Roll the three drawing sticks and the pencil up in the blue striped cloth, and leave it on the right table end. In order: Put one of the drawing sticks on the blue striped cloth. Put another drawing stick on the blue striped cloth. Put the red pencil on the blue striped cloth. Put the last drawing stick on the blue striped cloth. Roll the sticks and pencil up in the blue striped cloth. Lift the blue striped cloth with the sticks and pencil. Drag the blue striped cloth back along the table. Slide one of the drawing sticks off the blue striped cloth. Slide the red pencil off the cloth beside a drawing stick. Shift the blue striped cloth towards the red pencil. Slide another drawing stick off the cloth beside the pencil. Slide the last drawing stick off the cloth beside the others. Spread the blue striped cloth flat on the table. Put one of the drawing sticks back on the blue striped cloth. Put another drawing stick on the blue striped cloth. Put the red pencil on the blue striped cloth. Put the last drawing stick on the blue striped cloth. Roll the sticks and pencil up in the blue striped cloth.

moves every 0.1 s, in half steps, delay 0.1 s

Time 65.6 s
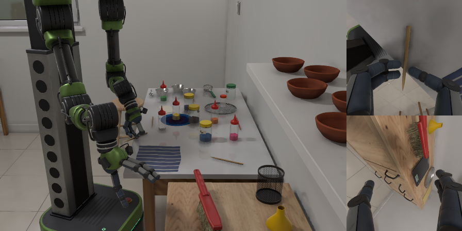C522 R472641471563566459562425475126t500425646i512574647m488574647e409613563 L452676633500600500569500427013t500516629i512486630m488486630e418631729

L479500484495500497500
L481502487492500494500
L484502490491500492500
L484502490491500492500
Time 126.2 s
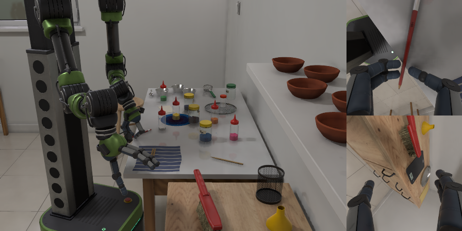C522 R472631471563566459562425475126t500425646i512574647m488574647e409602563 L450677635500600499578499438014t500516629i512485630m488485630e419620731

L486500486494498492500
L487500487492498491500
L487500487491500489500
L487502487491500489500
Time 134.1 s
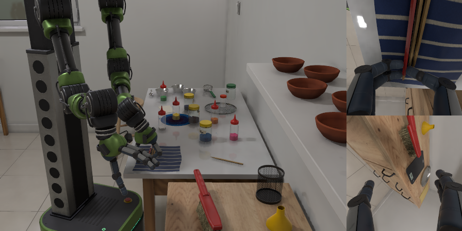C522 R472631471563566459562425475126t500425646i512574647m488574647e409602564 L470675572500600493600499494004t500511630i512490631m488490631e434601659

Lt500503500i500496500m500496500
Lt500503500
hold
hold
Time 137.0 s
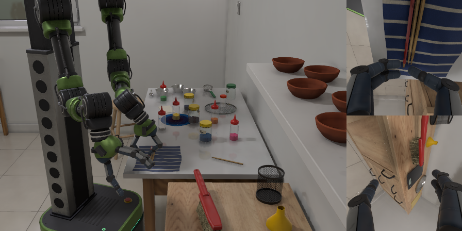C522 R468635478568564465569427499114t500435648i512566648m488566648e404609572 L470667572500600493600499494013t500515630i512485631m488486631e434602661

R464518550479464515500t500500498i500499498m500499498
R461518553479464515500t500500498
R457518555478466518500t500504499i500494499m500494499
R456518557478466518500t500505500i500495500m500495500
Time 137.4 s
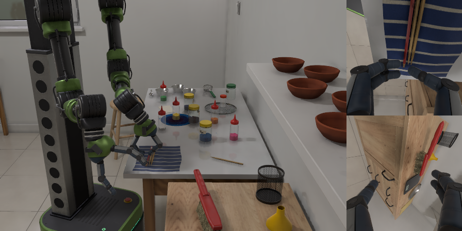C522 R462639487569566472572434523113t500434646i512565647m488565647e399614581 L470667572500600493600499494013t500515630i512485631m488486631e434602661

R455516555480466519500t500505500i500494500m500494500
R453514554481466521500t500506500i500494500m500494500
R452512552479468522500t500505500i500495500m500495500
R452510552479468522500t500505500i500494500m500494500
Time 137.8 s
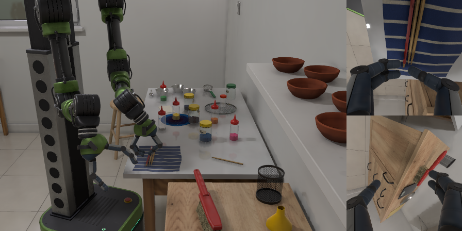C522 R454642496567571477572447546101t500440645i512558646m488558646e393618592 L470667572500600493600500494013t500515630i512485631m488486631e434602661

R449508552481468524500t500506500i500494500m500494500
R448504550481468524500t500506500i500494500m500494500
R447502549482470525500t500506500i500494500m500494500
R445500550482470525500t500506500i500495500m500495500
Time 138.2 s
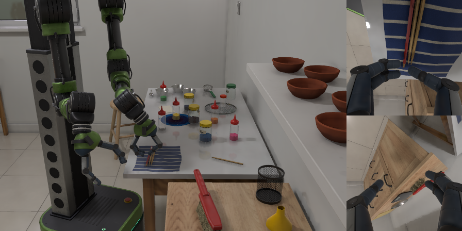C522 R445644505560577481567464565087t500447645i512551646m488551646e388620602 L470667572500600493600500494013t500515630i512485631m488486631e434602661

R445498550482470528500t500506500i500495500m500495500
R444496548482472528500t500514499i500489500m500489500
R446494547483472527500t500505500i500494500m500494500
R449492542485476525500t500505500i500495500m500495500
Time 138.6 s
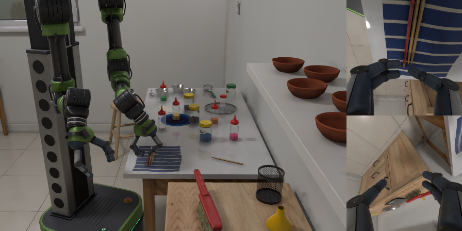C522 R435644513550585482558482579072t500456645i512544646m488544646e383621612 L470667572500600493600500494013t500515630i512485631m488486631e434602661

R452490539486478524500t500499500
R457490533488482523500
R462490529490484519500t500501500
R469492523491486518500t500505500i500497500m500497500
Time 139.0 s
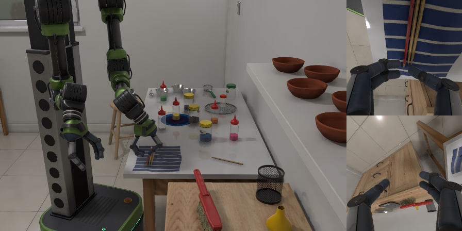C522 R427643520540590481548498588064t500459645i512540646m488540646e379621621 L470667572500600493600499494013t500515630i512485631m488486631e434602661

R474494519493490514500t500500501i500500501m500500501
R481496515495492509500t500504500i500497500m500497500
R486498511495494507500t500499500i500499500m500499500
R492498509498496504500i500499500m500499500
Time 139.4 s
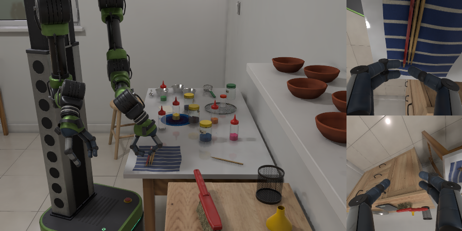C522 R422642523533592479541506591061t500461646i512539647m488539647e377621625 L470667572500600493600499494013t500515630i512485631m488486631e434602661

hold
hold
hold
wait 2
L497498505 B501498501
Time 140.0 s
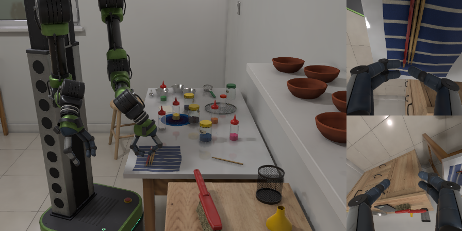C522 R421642524532593479540507592060t500461645i512538647m488538647e377620626 L470667572500600493600499494013t500515630i512485631m488486631e434602661

L496498508 B501497502
L496500508 B502496502
L495500509 B502495502
L493498514500502500500 B502494503
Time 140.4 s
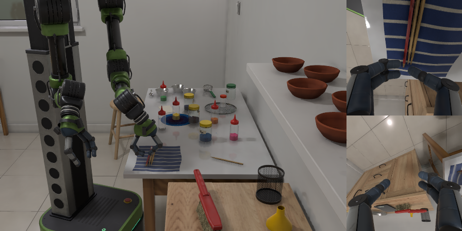C522 R421642523532592479539507592060t500461645i512538647m488538647e377620625 L470667572500600493600499495013t500515630i512485631m488486631e434603661

L491498515 B503493504
L490498516500502500500 B504492505
L490498516500502500500 B504491505
L490500519500504500500 B504490506
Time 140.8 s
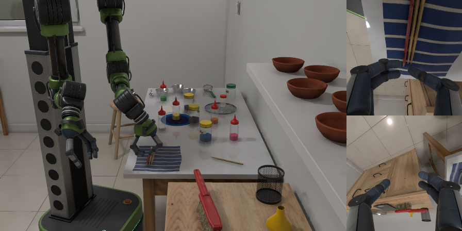C522 R424642520532592479538507592060t500461645i512538647m488538647e378620622 L470667572500600493600499495013t500515630i512485631m488486631e433604661

R498498501 L488500523 B504489506
L488498523500504500500 B504488507
L486500524 B505488507
L486498524500504500500 B506487507
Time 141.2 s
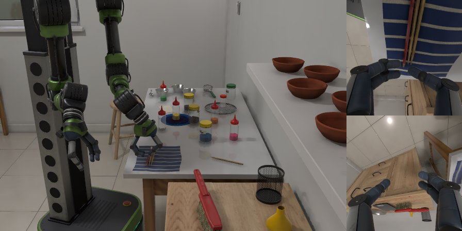C522 R426642515532592480536507593060t500461645i512538647m488538647e379620617 L470667572500600493600499495013t500515630i512485631m488486631e432607661

L486500527500504500500 B506487508
L486500530500504500500 B506486508
L484498531500504500500 B506485508
L483498530500504500500 B506484509
